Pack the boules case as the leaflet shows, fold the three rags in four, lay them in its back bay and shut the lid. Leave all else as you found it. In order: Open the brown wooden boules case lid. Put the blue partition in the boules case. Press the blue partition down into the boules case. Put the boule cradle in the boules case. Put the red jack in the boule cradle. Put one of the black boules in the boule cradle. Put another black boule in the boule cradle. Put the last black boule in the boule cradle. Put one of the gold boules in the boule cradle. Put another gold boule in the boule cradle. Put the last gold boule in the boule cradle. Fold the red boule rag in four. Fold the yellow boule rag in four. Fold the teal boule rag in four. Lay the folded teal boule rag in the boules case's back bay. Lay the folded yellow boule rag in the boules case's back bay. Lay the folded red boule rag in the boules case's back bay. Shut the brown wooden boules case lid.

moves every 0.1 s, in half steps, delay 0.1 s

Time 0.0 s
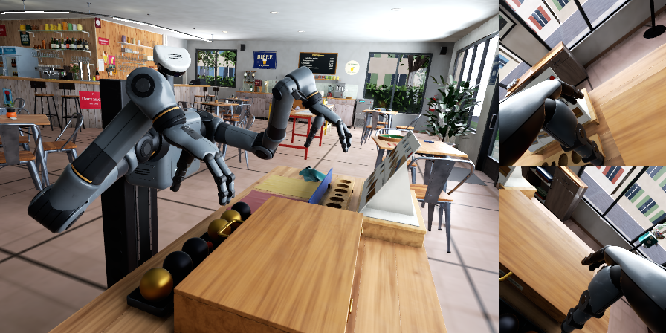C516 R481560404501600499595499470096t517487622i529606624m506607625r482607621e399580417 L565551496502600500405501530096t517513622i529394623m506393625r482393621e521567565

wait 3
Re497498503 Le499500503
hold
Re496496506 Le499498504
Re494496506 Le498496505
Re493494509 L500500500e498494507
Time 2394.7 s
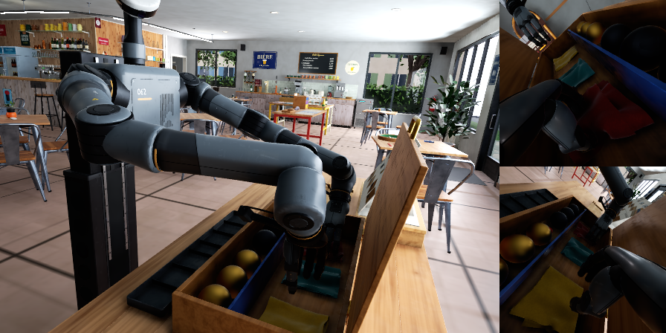C516 R530594385502600500543499590040t517518623i526575624m506575624r485575621e442532389 L565622468499600495540505592052t517488623i527419625m506419624r484419621e509542531

Li500499500r500499500
L499508504t500502500i500498500m500498500r500498500
Lt500503500i500497500m500497500r500497500
L502508506t500505501i500496500m500496500r500497500
L503508508i500498500m500498500
L501508508t500508500i500497500m500497500r500497500
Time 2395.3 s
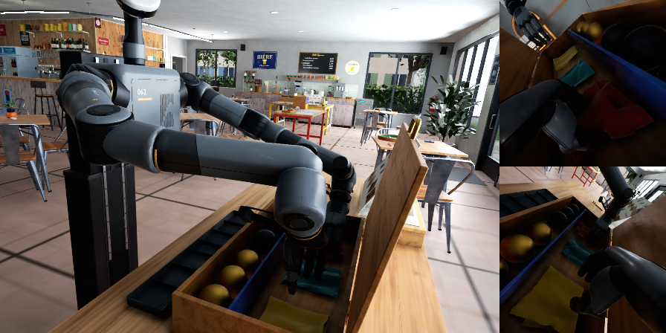C516 R530594385502600500543499590040t517518623i526575624m506575624r485575621e442532389 L565622469499600495540505591057t517489624i527416625m506416624r484416621e509542531

L502508510i500498500m500498500r500498500
R503500503 L502508512t500511499i500496500m500496500r500496500
L502508512t500508500i500498500m500498500r500498500
L502506510t500511499i500496500m500495500r500496500
L502506510
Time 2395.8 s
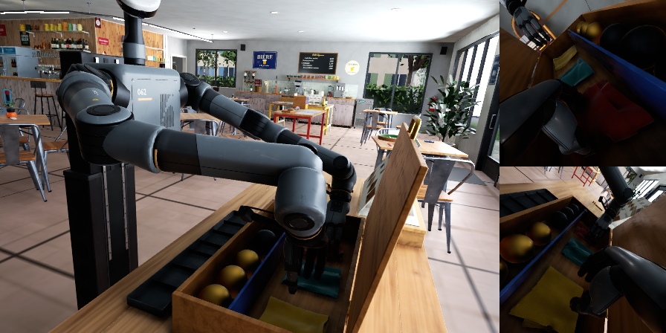C516 R531594385502600500543499590040t517518623i526575624m506575624r485575621e442532389 L565622470499600495540505591069t517497623i527412625m506412624r484411621e509543533

Lt500508499i500497500m500496500
L501506504t500505500i500498500m500497500
Li500498500
R499500498 Lm500497501
L501506502t500501500i500501500m500500501r500502500
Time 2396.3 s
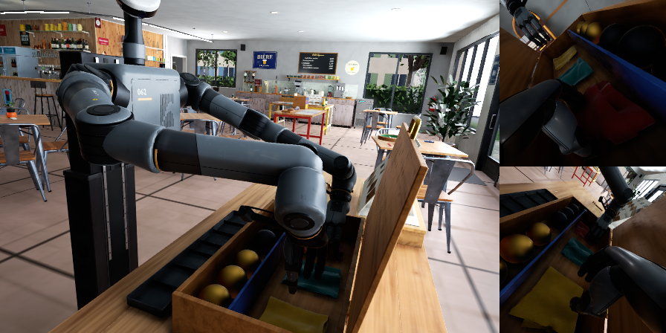C516 R531594385502600500543499590040t517518623i526575624m506575624r485575621e442532389 L566622470499600495540505591076t516501624i528409625m506408624r483409621e509542532

Lt500493501i500504500m500503500r501506500
R503502501 L499498504t501486501i499508501m500505500
L499492504t501482501i499509501m500505500
L499482504t501487500i500506500m500504500r500502500
L499470503t500495499r500503500
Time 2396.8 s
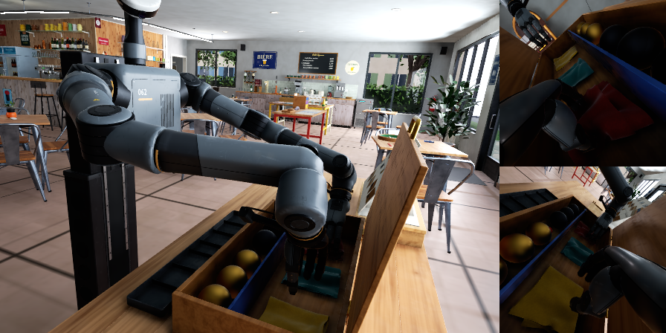C516 R531595385501600500543499590040t517518623i526575624m506575624r485575621e442532389 L566620471499600495540505592053t518485625i527419625m506414625r484415621e510543537

L499460504t500502500i500498500r500501500e513482536
L501454508502500499500t499506500i500497500r500499500
L504450511t499509500i501494500m500498500r500496500
L500450513503500501500t500505499i500497499m500499500r500498500
L501448515502500499500
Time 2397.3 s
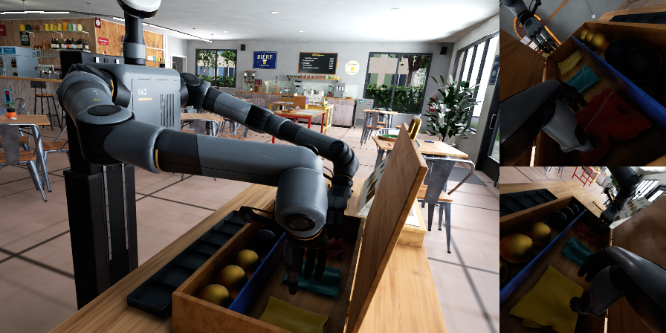C516 R531595385501600500543499590040t517518623i526575624m506575624r485575621e442532389 L566608473499600497540504592062t517492624i527414625m506413625r484414621e513538547

L499448515502500499500t500499500i500501500m500503500r500502500
L500452517502500499500t500497500i500502500m500502500
L502456523502500499500t500492500i500504500m500503500r500502500
L501466533t500499500i500501500m500501500
L503476544t500495500i500504500m500503500r500502500
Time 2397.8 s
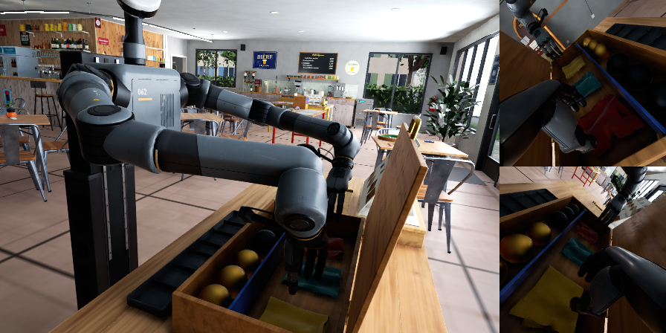C516 R531595385501600500543499590040t517518623i526575624m506575624r485575621e442532389 L566596479500600498540502592054t517487624i527417625m506416625r484416621e514533557

L501484549t500502500i500501500m500502500e500486540
L501484551t500501500i500502500m500502500r500502500
L502482552t500501500
L504482552r500502500
L505484549t500496500i500502500m500501500r500501500
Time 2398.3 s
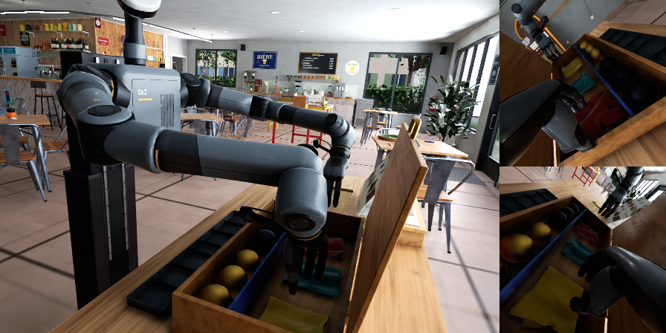C516 R531595385501600500543499590040t517518623i526575624m506575624r485575621e442532389 L567592492500600498540502592052t517488624i527419625m506419625r484419621e513530568

L505484543t500499500i500501500r500501500
L502488529t500496500i500502500m500502500
L499492520t500501500i500499500m500501500
Li500499500
hold
